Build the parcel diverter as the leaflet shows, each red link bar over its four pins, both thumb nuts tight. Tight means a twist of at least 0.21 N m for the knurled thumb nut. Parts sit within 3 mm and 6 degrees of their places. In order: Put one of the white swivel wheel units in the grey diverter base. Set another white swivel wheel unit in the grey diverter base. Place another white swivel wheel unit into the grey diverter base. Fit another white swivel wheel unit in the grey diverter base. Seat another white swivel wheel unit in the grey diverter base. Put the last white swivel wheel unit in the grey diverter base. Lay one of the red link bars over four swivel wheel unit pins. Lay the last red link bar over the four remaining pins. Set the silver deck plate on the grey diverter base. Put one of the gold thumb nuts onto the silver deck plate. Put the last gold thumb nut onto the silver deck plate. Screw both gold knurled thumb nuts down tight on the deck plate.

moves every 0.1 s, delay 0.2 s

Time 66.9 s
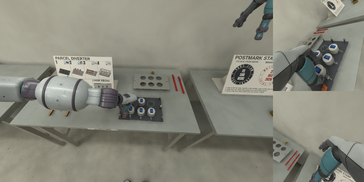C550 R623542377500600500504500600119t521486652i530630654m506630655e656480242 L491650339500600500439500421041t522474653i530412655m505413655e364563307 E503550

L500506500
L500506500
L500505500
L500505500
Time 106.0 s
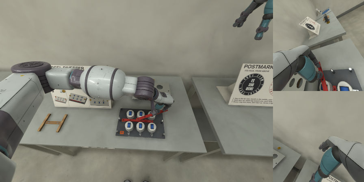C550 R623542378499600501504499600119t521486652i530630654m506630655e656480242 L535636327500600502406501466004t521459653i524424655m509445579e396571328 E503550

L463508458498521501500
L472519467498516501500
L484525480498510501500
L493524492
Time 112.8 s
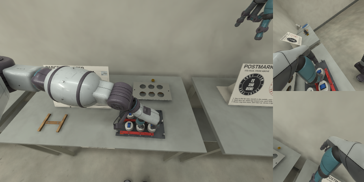C550 R623542378500600500504500600085t521486652i522629653m508554593e656480242 L515631302500600500400500505017t521468653i523416654m509446593e377560319 E503550

B496510500
B493515500
B491520500
B489525500
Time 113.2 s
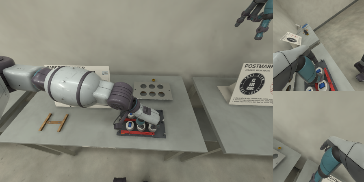C550 R623543378499600500504500600085t521486652i522629653m508554593e655480242 L515631302500600500400500505017t521468653i523416654m509446593e377560320 E503550

B487529500
L499500500 B485532500
B484534500
B484537500
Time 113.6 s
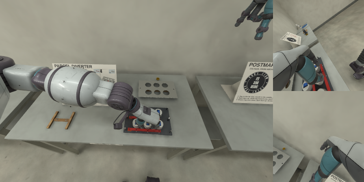C550 R623542378499600500504500600085t521486652i522629653m508554593e657480242 L515631302500600500400500505017t521468653i523416654m509446593e379560320 E503550

B483538500
B483539500
B483539500
B483538500
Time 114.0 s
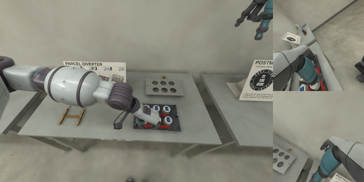C550 R623542378500600500504500600085t521486652i522629653m508554593e658480243 L515631302500600500400500505017t521468653i523416654m509446593e379560320 E503550

B483537500
B484535500
B486532500
B487528500
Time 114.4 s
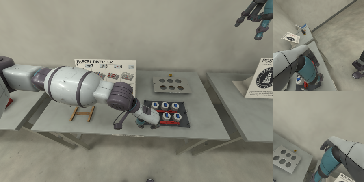C550 R623542378500600500504500600085t521486652i522629653m508554593e658480243 L515631302500600500400500505017t521468653i523416654m509446593e379560320 E503550

B489524500
B491520500
B493516500
B495511500
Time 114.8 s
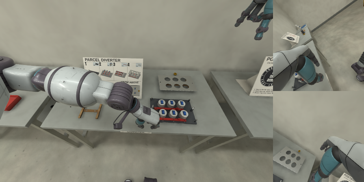C550 R623542378500600501504499600085t521486652i522629653m508554593e657480242 L515631302501600501400501505017t521468653i523416654m509446593e379560320 E503550

B497506500
hold
hold
hold
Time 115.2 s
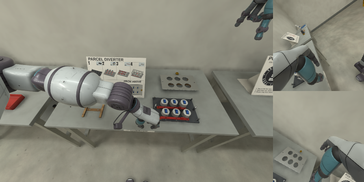C550 R623542378500600501504499600085t521486652i522629653m508554593e656480242 L515631302501600501400501505017t521468653i523416654m509446593e378560320 E503550

hold
hold
hold
R499512503499504501500 L504499511498495500500t500503500i499497500
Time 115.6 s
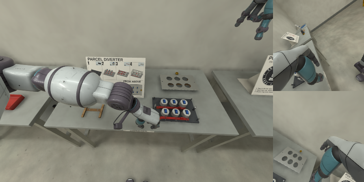C550 R623542378499600500504500600085t521486652i522629653m508554593e655480242 L515631302500600500400500505017t521468653i523416654m509446593e377560319 E503550

R500526506497508502500 L509498525496490500500t500507500i499493500
R499543511496512504500 L514498541493484500500t500510500i499491500
R499552515495515505500 L517497552491479499500t500511500i499490500e509502506
R498560516495518505500 L519497559489476498500t500511500i499489500e511503507
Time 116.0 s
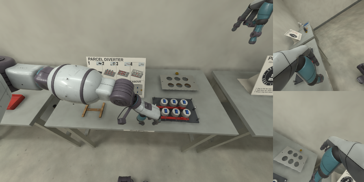C550 R623549379497600498511502599085t521486652i522629653m508554593e654479245 L517631309500600497400500495024t521473653i522411655m509446593e378560321 E503550

R498562516495519506500 L520496562490475496500t500511500i499489500e512505507
R497563515496519507500 L520496563490474495500t500511500i500489500e513509507
R498563514497519507500 L520496562491474495500t500511500i500490500e514511507
R499563514497520507500 L519496562492474494500t500511500i500490500e514511506
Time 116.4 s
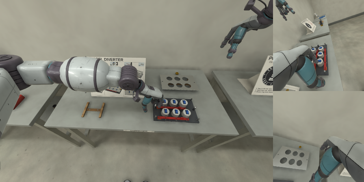C550 R621574385487599491535513593085t521486652i522629653m508554593e649477258 L525629332507598482407500462045t521487654i521397655m509446593e383561323 E503550

R499564514497520507500 L519497561494474494500t500511500i500490500
R498565515498519507500 L517501561496474496500t500511500i500489500
R498564514499519508500 L517503561499474497500t500510499i500490499
R499563514500520508500e498536533 L516505561501474499500t501510498i501491498e526513509
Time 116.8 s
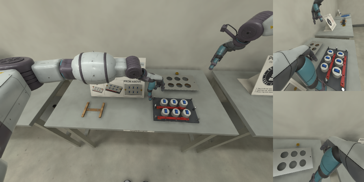C550 R620600391475596491558522579085t521486652i522629653m508554593e643482276 L533628357522594475427499431067t521502654i521383655m509446593e389565326 E503550

R499563513500519508500e500542529 L516506560502474499500i501493498e530511511
R500559510501516507500e497537527 L517504560502474500500t500504499e534511512
R499553507501512505500e493529525 L517507560502474500500e539513512
R499539505 L517507560502474500500e543512511
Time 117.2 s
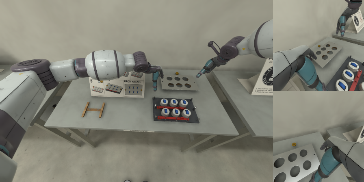C550 R619625397462593498573531560085t521486652i522629653m508554593e641496290 L540629383531594484456499410084t522513652i522371653m509446593e400570330 E503550

R499526502 L515510557502475500500e545511510
R500513500 L511524541502482501500e537516505
L507537523502489501500e525521499
L503537508e513520496
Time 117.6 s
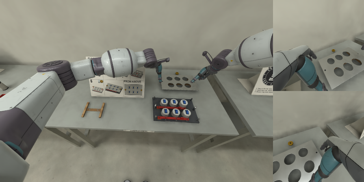C550 R618640398459591501577533555085t521486652i522629653m508554593e638505298 L546633407535594495490498401085t521513652i522370652m509446593e417574335 E503550

L500525502
L500513500
L500506499
hold
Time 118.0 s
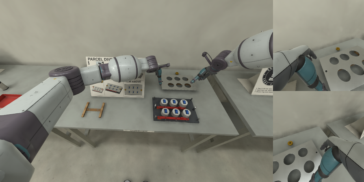C550 R619641398460591502577533555085t521486652i522629653m508554593e638506299 L547646411534594498496499400085t521513652i522370652m509446593e424581335 E503550

hold
hold
hold
R500500500 L500500500
hold
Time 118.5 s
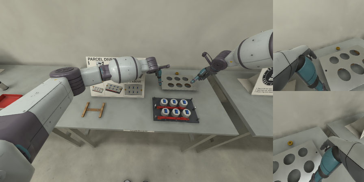C550 R619641398460591502577533555085t521486652i522629653m508554593e638506299 L547647411534594499496500400085t521513652i522370652m509446593e424582334 E503550

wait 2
R500509500500501500500 L501510501
R500517500 L502520502
R500523501 L502526502
R500519502 L502522503e505509498
R500517500 L501518502e504506498
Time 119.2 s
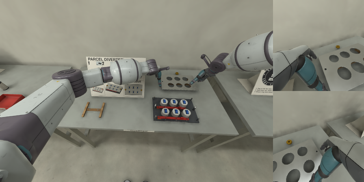C550 R619645398460592502577533554085t521486652i522629653m508554593e637508301 L548652412534594498496500400085t521513652i522370652m509446593e426584334 E503550

R500514499 L501516499e504506497
R497508500 L503509499
R494502501 L506503499
R493501500 L506501500
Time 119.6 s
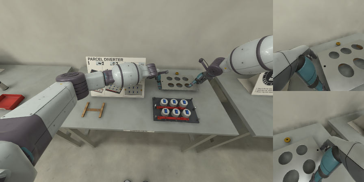C550 R619652398460591502577533554085t521486652i522629653m508554593e636512304 L549659412534594498496500400085t521513652i522370652m509446593e428588333 E503550

R494501500 L506500500
R494500500 L505500500
R494500500 L505500499
R495500500i502496502e503503498 L505500499t502500500
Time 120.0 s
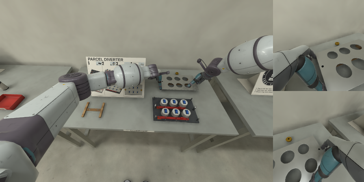C550 R616652399460592502578533554087t521486652i521632651m508554593e634512305 L551660412534594498496500400085t520514652i521370652m509446593e430589333 E503550

R496500501i502493503e507507496
Ri503491504 Lt504500500
Ri503490504 Li502501501
Ri503489504 Li503501501
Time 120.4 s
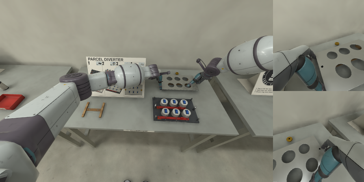C550 R616652399460592502578532553088t521486652i520635650m508554593e635512305 L551660412534594499496500400085t519514651i520370652m509446593e431589333 E503550

Ri504489504 Lt505500501
Ri504489504 L504499499
R496493500i504488504 L504492499t506499500i503501500
R495484500i504488504 L504483498
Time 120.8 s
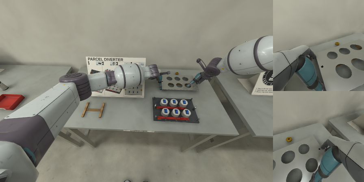C550 R616652399461592502578532553087t521486652i520633651m508554593e635513304 L551660412534594499496500400086t519515651i521371653m509446593e431589333 E503550

R495472500i504487504 L504471498t507498500i504500500e497485506
R494464498 L504464495t506497501i504498500e496481506
R491466488i504485505 L500466486t506496501i504497499e489484504
R486474476i504484505 L496474474t507495501i504497499e482490500
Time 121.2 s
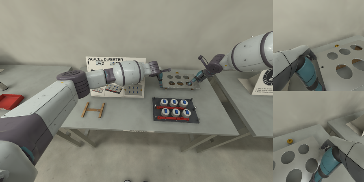C550 R616645398460592502579533553086t521486652i521632651m508554593e636509302 L551652412534594499497500400084t521515651i521374654m509446593e429586333 E503550

R481486463i504482505 L491486461t507495501i504498499e475499496
R478493456500499501500i504481505 L488492454500502500500e472503492
R476497451i505482505 L487497450i504497499e472505490
R476498450 L487499449t508498501e474506489
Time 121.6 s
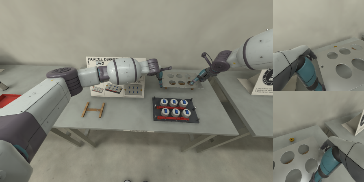C550 R612636387461592503579532552085t521486652i521630652m508554593e640500294 L547644401534594499497501400082t520511651i521372653m509446593e421582333 E503550

R477499449 L488500448e475506489
R477500450 L488499448499502500500t509498501i504496499e476506489
R476500450500498502500 L487499449e478506489
R476500450 L487499449t509498501e479506488
